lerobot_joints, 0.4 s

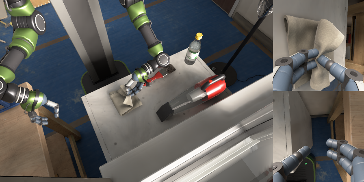R joints 29 -2 103 44 -106 63, 472 -329 952, 31 1 -95, 3 -100 0, 30, tips 0 -24 146, 12 23 147, -12 23 147. L joints 5 7 52 86 -88 47, 470 42 831, 19 -70 -69, -10 -71 70, 0, tips 0 7 144, 12 -8 146, -12 -9 145. Torso joints 771. Camera 866 -78 1633, -43 18 -89, 46 89 -5
{"right_j1.pos": 29.2, "right_j2.pos": -1.5, "right_j3.pos": 102.5, "right_j4.pos": 44.3, "right_j5.pos": -105.5, "right_j6.pos": 62.9, "right_grip.pos": 24, "right_thumb_x.pos": 0.0, "right_thumb_y.pos": -24.1, "right_thumb_z.pos": 145.5, "right_index_x.pos": 11.5, "right_index_y.pos": 23.1, "right_index_z.pos": 146.5, "right_middle_x.pos": -11.5, "right_middle_y.pos": 22.6, "right_middle_z.pos": 146.6, "left_j1.pos": 4.6, "left_j2.pos": 6.7, "left_j3.pos": 52.3, "left_j4.pos": 86.1, "left_j5.pos": -87.7, "left_j6.pos": 47.0, "left_grip.pos": 0, "left_thumb_x.pos": 0.0, "left_thumb_y.pos": 6.6, "left_thumb_z.pos": 143.7, "left_index_x.pos": 11.5, "left_index_y.pos": -8.1, "left_index_z.pos": 145.6, "left_middle_x.pos": -11.5, "left_middle_y.pos": -8.6, "left_middle_z.pos": 144.8, "t1.pos": 770.7}

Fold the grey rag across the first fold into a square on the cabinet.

{"right_j1.pos": 29.2, "right_j2.pos": -1.5, "right_j3.pos": 102.5, "right_j4.pos": 44.2, "right_j5.pos": -105.5, "right_j6.pos": 62.9, "right_grip.pos": 23, "right_thumb_x.pos": 0.0, "right_thumb_y.pos": -24.0, "right_thumb_z.pos": 145.6, "right_index_x.pos": 11.5, "right_index_y.pos": 23.1, "right_index_z.pos": 147.0, "right_middle_x.pos": -11.5, "right_middle_y.pos": 23.1, "right_middle_z.pos": 146.7, "left_j1.pos": 4.8, "left_j2.pos": 6.9, "left_j3.pos": 52.1, "left_j4.pos": 85.7, "left_j5.pos": -87.8, "left_j6.pos": 47.0, "left_grip.pos": 0, "left_thumb_x.pos": 0.0, "left_thumb_y.pos": -15.4, "left_thumb_z.pos": 129.7, "left_index_x.pos": 11.5, "left_index_y.pos": 10.9, "left_index_z.pos": 135.6, "left_middle_x.pos": -11.5, "left_middle_y.pos": 7.4, "left_middle_z.pos": 136.8, "t1.pos": 770.7}
